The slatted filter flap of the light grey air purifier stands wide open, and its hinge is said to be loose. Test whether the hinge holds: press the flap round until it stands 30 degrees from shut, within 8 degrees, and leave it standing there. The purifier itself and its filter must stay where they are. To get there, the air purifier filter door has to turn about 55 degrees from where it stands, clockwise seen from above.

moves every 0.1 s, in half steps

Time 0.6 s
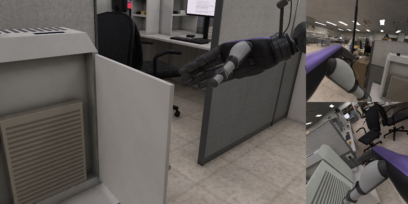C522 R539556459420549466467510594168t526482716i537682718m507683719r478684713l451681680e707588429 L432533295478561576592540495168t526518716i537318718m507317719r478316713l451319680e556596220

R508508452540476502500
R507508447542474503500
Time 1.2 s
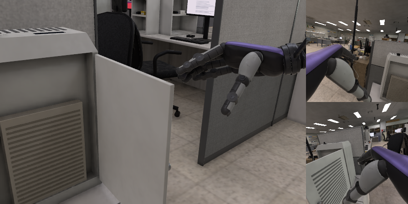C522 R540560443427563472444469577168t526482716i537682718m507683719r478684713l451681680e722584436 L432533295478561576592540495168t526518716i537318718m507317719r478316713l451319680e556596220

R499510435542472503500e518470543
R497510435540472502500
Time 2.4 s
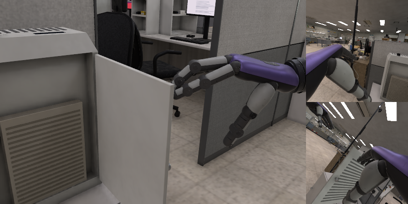C522 R536567409433574497426433496168t526482716i537682718m507683719r478684713l451681680e720570455 L432533295477561576592540495168t526518716i537318718m507317719r478316713l451319680e556596220

R500498494500496500500
R501498496498498499500
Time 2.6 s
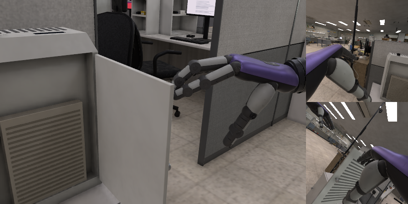C522 R536567408433574497426433495168t526482716i537682718m507683719r478684713l451681680e719570455 L432533295478561576592540495168t526518716i537318718m507317719r478316713l451319680e556596220

hold
hold
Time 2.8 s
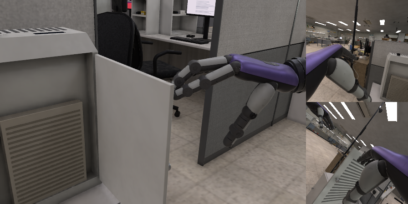C522 R536567408433574496426433496168t526482716i537682718m507683719r478684713l451681680e719569456 L432533295478561576592540495168t526518716i537318718m507317719r478316713l451319680e556596220

R501498498
hold
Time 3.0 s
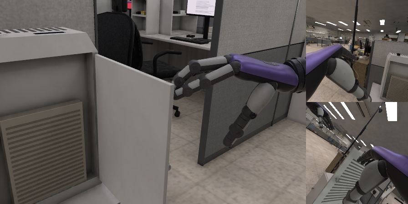C522 R536567408433574496426433496168t526482716i537682718m507683719r478684713l451681680e719569456 L432533295478561576592540495168t526518716i537318718m507317719r478316713l451319680e556596220

R501496496
hold
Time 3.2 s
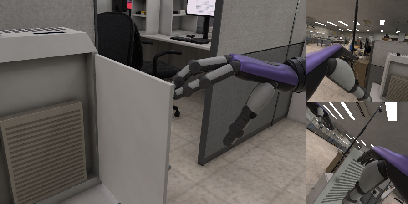C522 R536567408433574496426433496168t526482716i537682718m507683719r478684713l451681680e719569456 L432533295478561576592540495168t526518716i537318718m507317719r478316713l451319680e556596220

hold
hold
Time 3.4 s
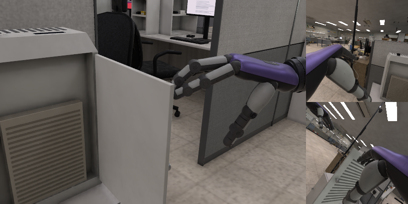C522 R536567408433574496426433496168t526482716i537682718m507683719r478684713l451681680e719569456 L432533295478561576592540495168t526518716i537318718m507317719r478316713l451319680e556596220

R498500495
R492500488
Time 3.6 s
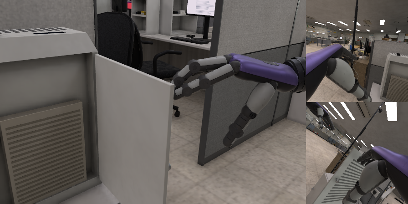C522 R535567408433574496426433496168t526482716i537682718m507683719r478684713l451681680e719569456 L432533295478561576592540495168t526518716i537318718m507317719r478316713l451319680e556596220

R482500480
R473498475
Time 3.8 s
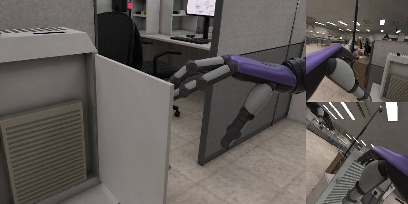C522 R533567405433574496426433496168t526482716i537682718m507683719r478684713l451681680e716571454 L432533295478561576592540495168t526518716i537318718m507317719r478316713l451319680e556596220

R465500467e445508492
R457500460
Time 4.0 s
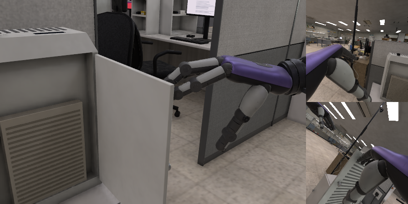C522 R529568402433575496426433496168t526482716i537682718m507683719r478684713l451681680e711572453 L432533295478561576592540495168t526518716i537318718m507317719r478316713l451319680e556596220

R450500453502502501500
R441500447501502503500
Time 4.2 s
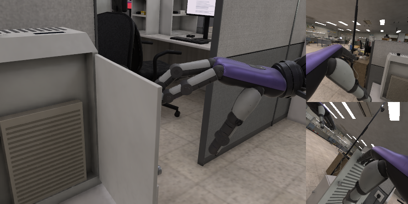C522 R524568398433575496426433496168t526482716i537682718m507683719r478684713l451681680e704575449 L432533295477561576592540495168t526518716i537318718m507317719r478316713l451319680e556596220

R435500447501504503500
R429498449500504504500
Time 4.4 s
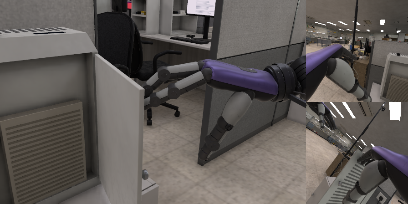C522 R515568392433574497426433497168t526482716i537682718m507683719r478684713l451681680e695578443 L432533295478561576592540495168t526518716i537318718m507317719r478316713l451319680e556596220

R426496452500504504500e421516448
R424498458500504504500e423510449
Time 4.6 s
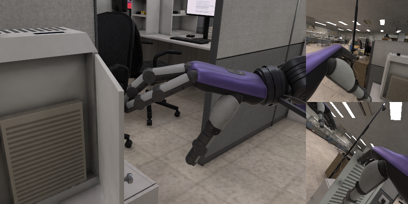C522 R506568387433574498426433498168t526482716i537682718m507683719r478684713l451681680e686580437 L432533294477561576592540495168t526518716i537318718m507317719r478316713l451319680e556596220

R422498464500506504500e425510445
R420500467500506504500e427508444
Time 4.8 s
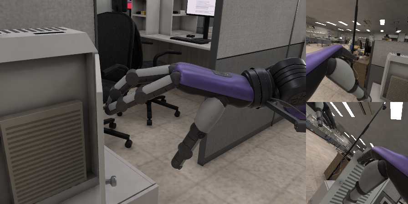C522 R497568383433574499426433500168t526482716i537682718m507683719r478684713l451681680e678581432 L432533295477561576592540495168t526518716i537318718m507317719r478316713l451319680e556596220

R418498473502506507500e430506443
R418496479502508507500e432502444
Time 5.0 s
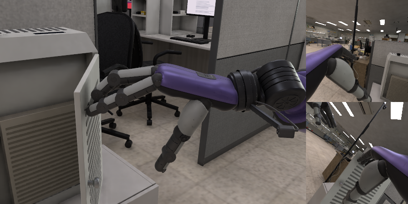C522 R488569381432574501426432501168t526482716i537682718m507683719r478684713l451681680e670582426 L432533294477561576592540495168t526518716i537318718m507317719r478316713l451319680e556596220

R421498483500508506500
R423498488500508506500
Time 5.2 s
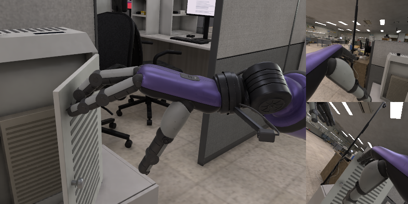C522 R481569380432573502427432503168t526482716i537682718m507683719r478684713l451681680e662581420 L432533295477561576592540495168t526518716i537318718m507317719r478316713l451319680e556596220

R430500492502508507500e443480476
R437498497502508507500e444464506
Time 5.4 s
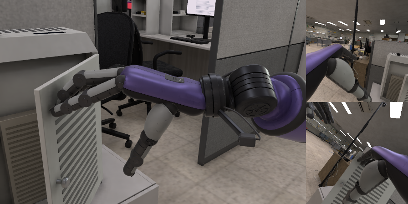C522 R471569379431572505428431505168t526482716i537682718m507683719r478684713l451681680e655579417 L432533294477561576592540495168t526518716i537318718m507317719r478316713l451319680e556596220

R446498501500508506500e449462515
R452498501500506504500e456462515
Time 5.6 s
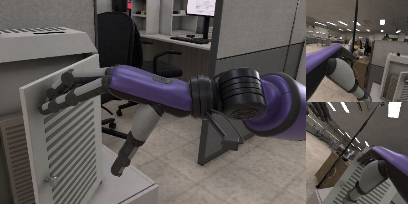C522 R466569379431572506428430507168t526482716i537682718m507683719r478684713l451681680e650575418 L432533295477561576592540495168t526518716i537318718m507317719r478316713l451319680e556596220

R463498503e461464519
R471496504501502503500e467464524
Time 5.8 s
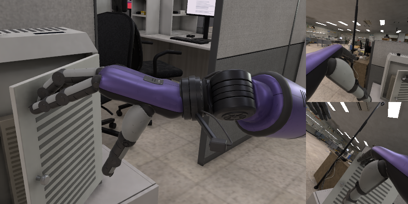C522 R462569379430571508429430508168t526482716i537682718m507683719r478684713l451681680e645571419 L432533294477561576592540496168t526518716i537318718m507317719r478316713l451319680e556596220

R481498505e476470523
R489498502e485478518
